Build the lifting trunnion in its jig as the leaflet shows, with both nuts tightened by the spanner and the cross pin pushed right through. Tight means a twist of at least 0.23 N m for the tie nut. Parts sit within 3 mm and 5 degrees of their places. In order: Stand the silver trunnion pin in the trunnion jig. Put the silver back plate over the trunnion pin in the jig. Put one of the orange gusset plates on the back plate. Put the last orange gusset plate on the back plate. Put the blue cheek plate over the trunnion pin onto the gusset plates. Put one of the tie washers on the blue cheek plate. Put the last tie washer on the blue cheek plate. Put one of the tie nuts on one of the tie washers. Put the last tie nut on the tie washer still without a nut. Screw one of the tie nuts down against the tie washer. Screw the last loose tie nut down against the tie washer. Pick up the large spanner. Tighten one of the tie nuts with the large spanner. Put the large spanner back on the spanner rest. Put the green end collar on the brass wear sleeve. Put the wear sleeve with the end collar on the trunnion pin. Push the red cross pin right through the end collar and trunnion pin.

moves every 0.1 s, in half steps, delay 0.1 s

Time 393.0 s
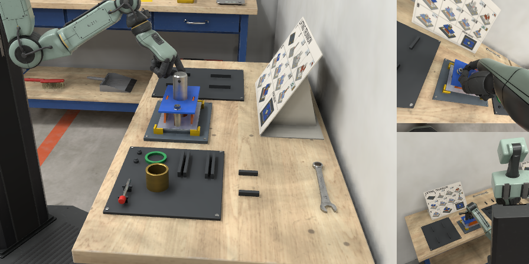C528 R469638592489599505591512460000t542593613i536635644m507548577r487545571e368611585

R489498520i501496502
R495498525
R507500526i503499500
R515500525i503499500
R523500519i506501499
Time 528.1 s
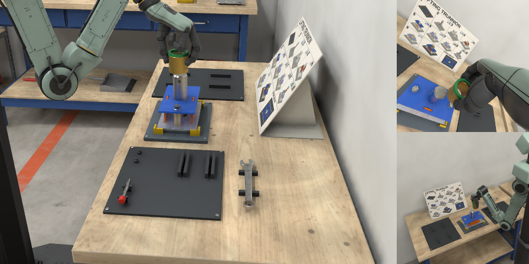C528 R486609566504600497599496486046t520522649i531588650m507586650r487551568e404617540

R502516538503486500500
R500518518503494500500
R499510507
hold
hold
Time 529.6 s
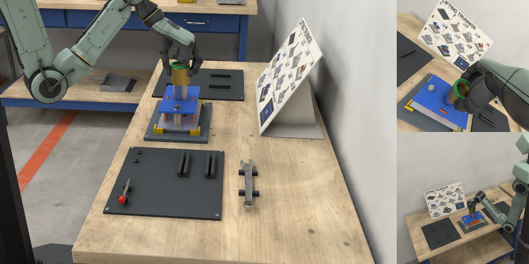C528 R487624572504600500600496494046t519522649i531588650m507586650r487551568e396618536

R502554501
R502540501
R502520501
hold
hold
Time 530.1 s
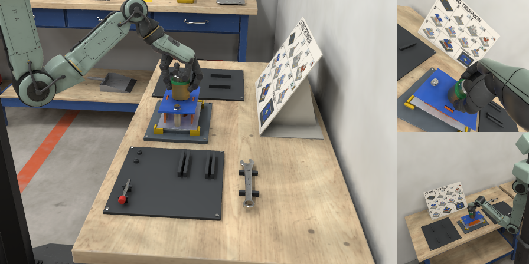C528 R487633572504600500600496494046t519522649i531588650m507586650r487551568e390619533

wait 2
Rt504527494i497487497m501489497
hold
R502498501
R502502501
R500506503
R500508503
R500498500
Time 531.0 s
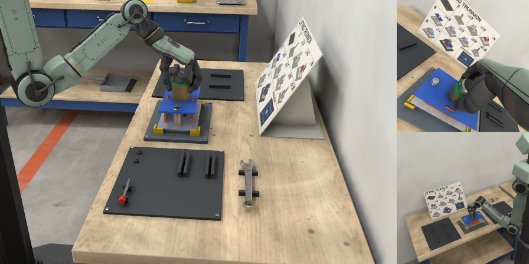C528 R487634572504600500600496494046t519522649i530588650m508586650r487551568e390619532

R502496501
hold
hold
hold
hold
R502500501t503522495i499489498m500491497
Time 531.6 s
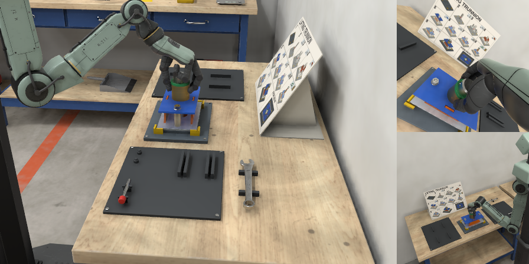C528 R487634572504600500600496494047t519521649i530588650m508586650r487551568e390619532

Rt501509499i500495499m500496499
Rt500501500i500501500m500501500
Rt500499500
R500500503i499501500m500501500
Ri500501500m500501500
Rt501499500i500503500m500502500
Rt501495500i500506500m500507500r500499502
Rt501492500i500509500m500511500r500499506
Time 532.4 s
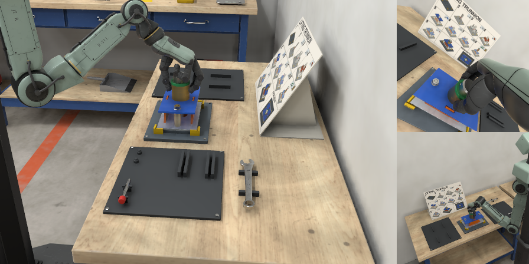C528 R487634573504600500600496494053t519518649i530591650m508589650r487551568e390619532

Rt500491500i501510500m500512500r500497508
Rt500495500r500498508
Rr500499506
hold
R500486500
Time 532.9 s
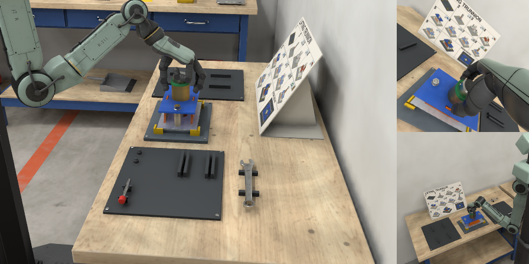C528 R487634573504600500600496494074t520509649i531602650m508603650r487548579e390619532

R499468502
R499450502
R500438500
R501442498
R501456498
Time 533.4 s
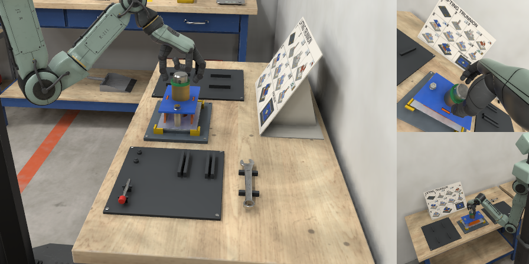C528 R487622573505600501600495494074t520509649i531602650m508603650r487548579e397618536

R501474498
hold
hold
hold
hold
Rt500499500i499503500m500497499
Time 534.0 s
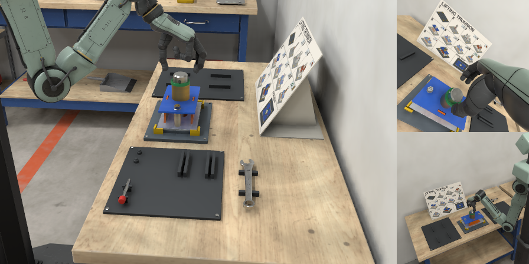C528 R487618573504600500600496494074t520509649i531602650m508603650r487548579e399618538

Rt500493501i496509501m499479490
Rt500485500i493513501m499461471
Rt500482499i491517498m500460453
Rt500486498m501475454
Ri497507498m501490473
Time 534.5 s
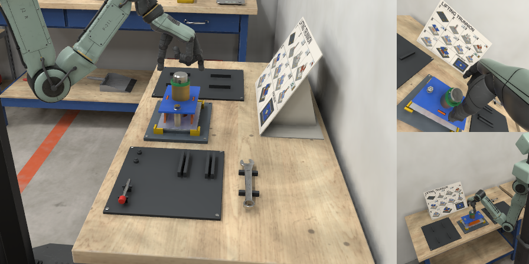C528 R487618573504600500600496494080t519490648i521622649m507555601r487548579e399618538

Ri499503499m501497489
Ri499501500
Rm500500498
hold
R500498500t500506501i500499500
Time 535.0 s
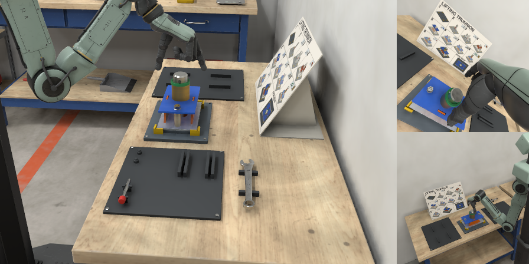C528 R488618573504600500600496494083t519487647i520625648m508552590r487548579e399618538

R500486497t500509501i500496501
R502468491t500511501i500493501
R502460468t500510500i500491501
R504458441t500510500i500490501
R506468417t500510500i500490500
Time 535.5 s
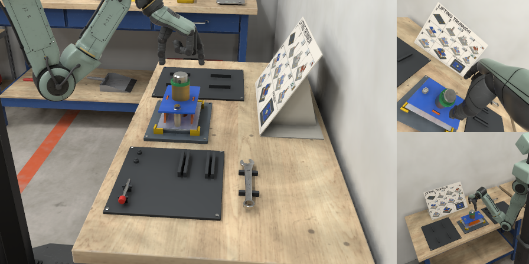C528 R488610566504600501600496494061t520503649i520614650m508552590r487548579e403617538

R507480403t500511500i500490500
R499498396t500511500i500490500
R489512396t500511500i500490500
R488516397t500510500i500490500
R490514399t500509500i500489500
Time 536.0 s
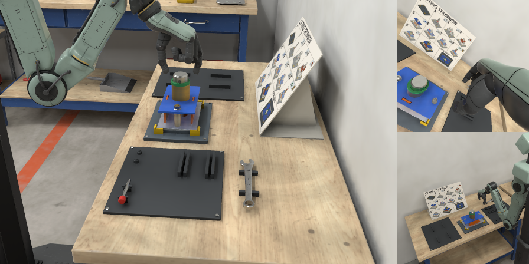C528 R488609538504600501600496494036t520520649i520597650m508552590r487548579e399618531

R488518400t500509500i500489500
R487526402t500509500i500489500
R480532404t500499500i500497500
R474538409t500505499i500492499m500500499r500500499
R470542411497502500500t500501500i500498500m500500501r500500501
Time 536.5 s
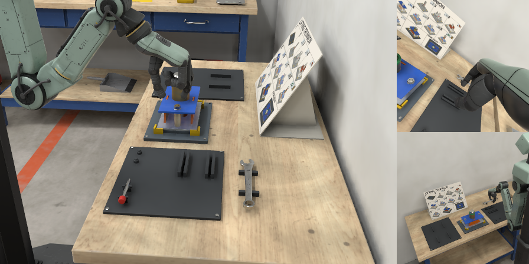C528 R483617511504600501600496494021t520528649i520584650m508552589r487548579e391619528

R467546411t500504500i500496500m500500501r500500501
R466548413t500504499i500495499m500501500r499500500
R461554414t501515496i502484496m500500497r500500497
R459556417t499500500i500499500m500501500r501500500
R461558422t500505499i500496499m500500499r500500499
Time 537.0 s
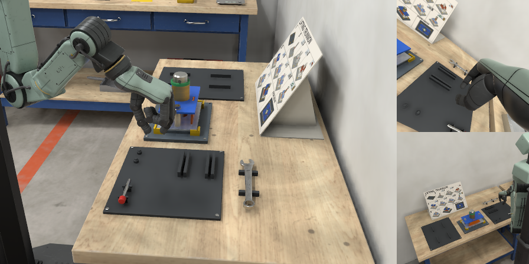C528 R473631486504600501600496493004t520539646i521572648m508552588r487548578e385619531

R460558426497500503500t500493502i499508502m500500502r500500502
R454560426
R454556429
R458552435
R465544448
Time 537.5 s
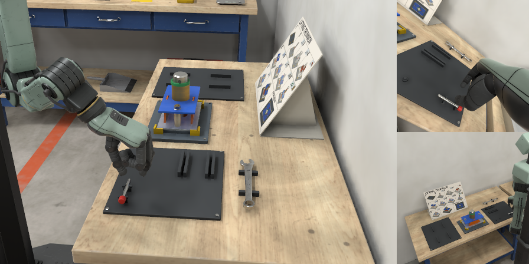C528 R460648465503600501600497494015t520533648i521580650m508553590r487548580e385619531

R477532465
R488520483
hold
hold
R500502500
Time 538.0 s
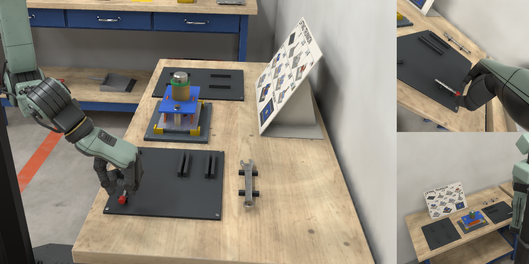C528 R458652461503600500600497493015t520532648i521580650m508553590r487548580e386619530

R497512497497500500500
R494524495496500502500
R494528498
R497524500
R500514500
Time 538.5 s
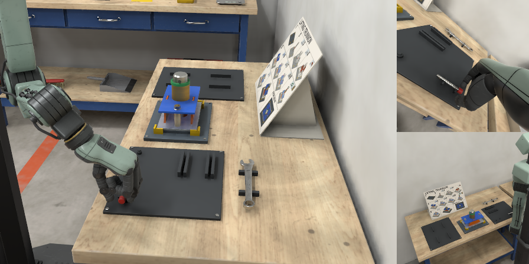C528 R457657461502600498600498494015t520532648i521580650m508553590r487548580e385619532

R500504500
hold
hold
R503500503
R506500502
R506500502
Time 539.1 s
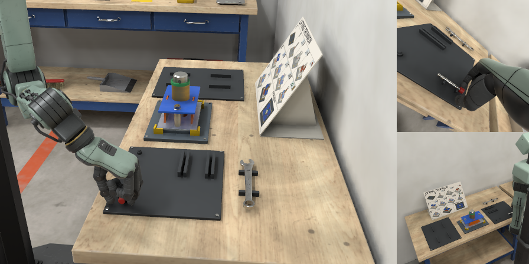C528 R457658461502600498600498494015t520532648i521580650m508553590r487548580e384619532

hold
hold
Rt500502500i500499500
Rt500505500i500496500
hold
Rt499504500i500496500
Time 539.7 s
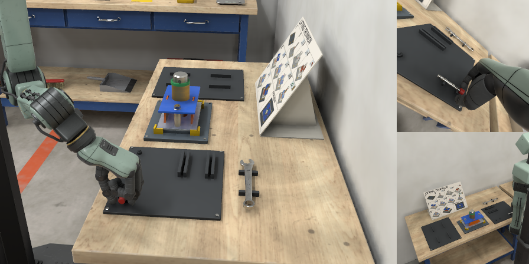C528 R458658461502600498600498494009t520536648i521577650m508553590r487548580e385619532

Rt499503500i500496500
Rt500503500i501496500
Rt500504500i500495500
Rt500504500i500496500
Rt500502499i500497499
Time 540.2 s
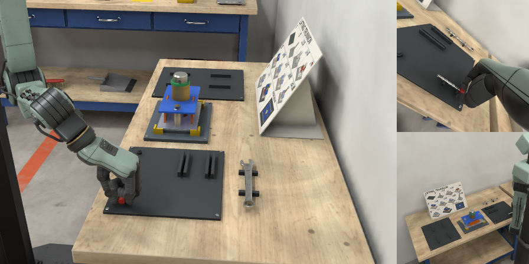C528 R458658461502600498600498494003t519540649i521572651m508553590r487548580e385619532

Rt501508497i501491497m500500497r500500497
Rt502515495i503485495m500499496r500500496
Rt502517495i503484494
Ri503484494m500500496r500500496
Rm500500496
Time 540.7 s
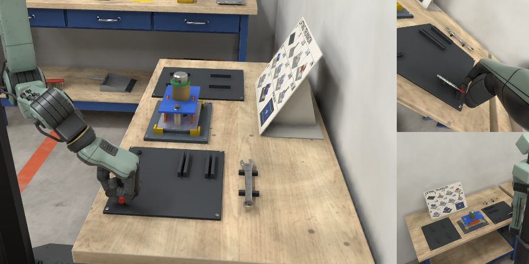C528 R458658461502600498600498493000t520542648i522570650m508552585r487548575e385619532

Rm500500496r500500497
Rm500500496r500501497
hold
R500498500m500500496r500501497
R500492500
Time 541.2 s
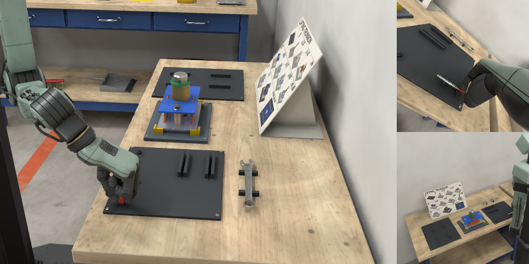C528 R458658461502600498600498493000t520542648i522570650m508552579r487550571e385619532

R500486500m500501497r500501497
R499482502
R499480502
R500482500m500501499r500501499
R501486498
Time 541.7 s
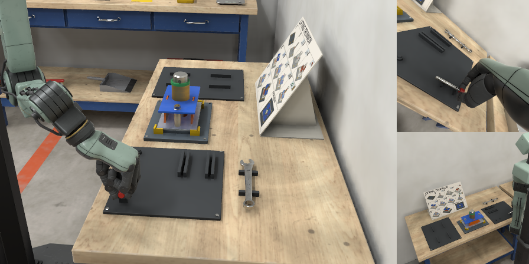C528 R457653461502600498600498493001t519542648i522570650m508554576r487551567e385619531

R502492501
hold
R500500500
hold
R502498501
R506492512
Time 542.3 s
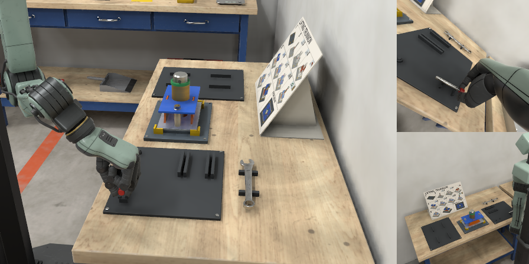C528 R458652461502600498600498493001t519542648i522570650m508554576r487551567e385619531

R510484529
R518478554500502500500
R526476573
R530472584503502500500
R533468586503502500500
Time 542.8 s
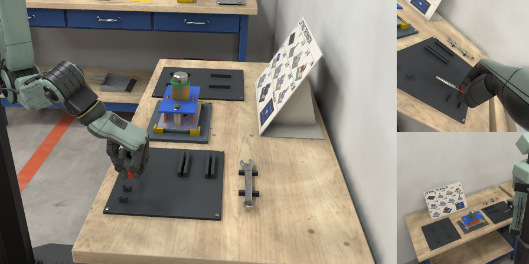C528 R463646477502600498600498492001t519542648i522570650m508554576r487551567e380619537

R531466585501504498500t503516495
R529464585
R531464585504502498500
R533468583504502498500
R534470582503502500500
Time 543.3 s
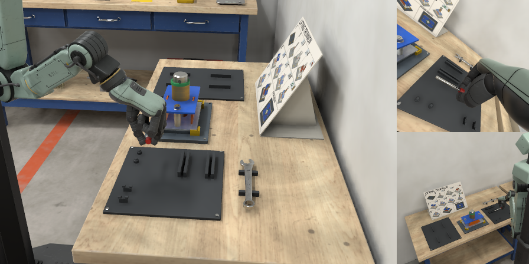C528 R472637501502600499599498489001t519542648i522570650m508554576r487551567e373618537

R534470582503502500500
R531470582503502500500
R530472584503502500500
R530474584503502500500
R529478585
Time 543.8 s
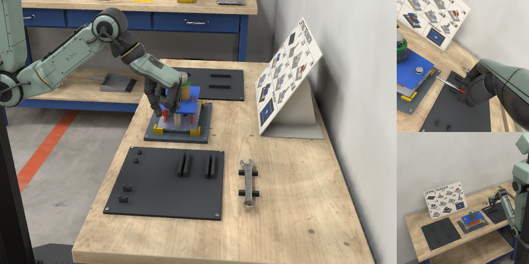C528 R480629524502600500599498486001t519542648i522570650m508554576r487551567e378619531

R525484583501502498500
R516490575
R508494563503500500500
R505498545
R501500527
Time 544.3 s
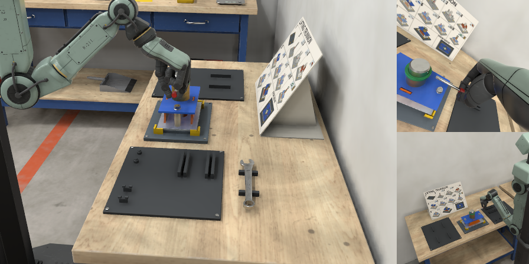C528 R484626543502600500599498485001t519542648i522570650m508554576r487551567e384619530

R501500511
hold
Rt504517495
hold
R500500500501498498500
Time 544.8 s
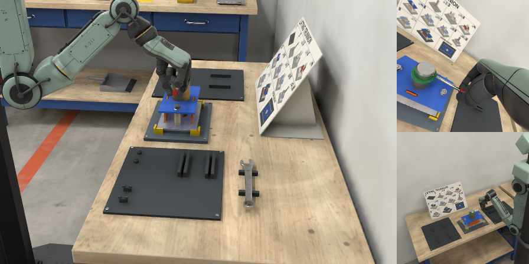C528 R484626544502600501599498485001t520542648i522570650m508554576r487551567e384619530

R502502501503498500500
R503502503
R502504504
R501504506
R499502507
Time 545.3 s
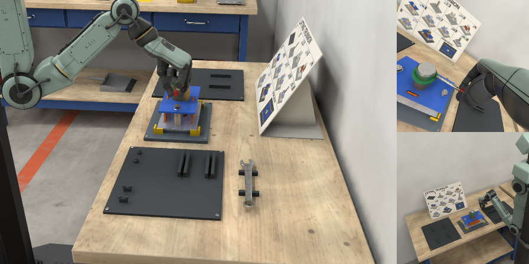C528 R485627545502600502599498486001t520542648i522570650m508554576r487551567e384619530

R499500507
R501498506
R502498504
R502500504
R501500506
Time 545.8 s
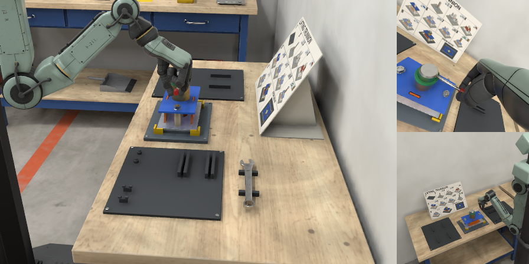C528 R485627547502600502599498486001t520542648i522570650m508554576r487551567e385619530

R501498508
R501498511
R503498513
R501500511
R501500511
